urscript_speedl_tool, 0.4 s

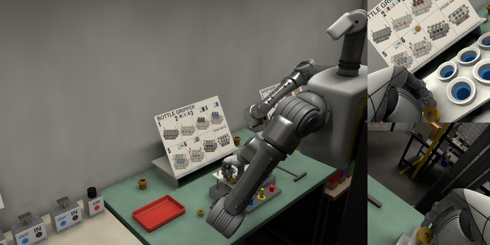R 402 871 1451, 0 100 0, 66 0 -75, 23, tips 15 31 135, 26 71 136, 6 69 136, -11 44 71. L 208 870 1283, 0 100 0, 67 0 -74, 24, tips 15 -31 135, 26 -70 136, 7 -71 136, -11 -44 71. Base. Camera 1016, 0 42 91, 100 1 0

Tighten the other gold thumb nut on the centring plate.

speedl(in_tool([0.001, 0.001, -0.002, 0.00, 0.00, 0.53]), a=5) # right
rq_move(239) # right
set_thumb([0.001, 0.015, -0.006]) # right
set_index([-0.001, -0.008, -0.003]) # right
set_middle([0.000, -0.007, -0.002]) # right
set_ring([0.000, 0.001, -0.012]) # right
speedl(in_tool([0.002, -0.002, -0.001, 0.00, 0.00, 0.94]), a=5) # left
rq_move(237) # left
set_thumb([0.002, -0.019, -0.006]) # left
set_index([-0.001, 0.010, -0.003]) # left
set_middle([-0.001, 0.012, -0.004]) # left
set_ring([0.000, 0.000, -0.012]) # left
set_base([0.000, 0.000, 0.000])
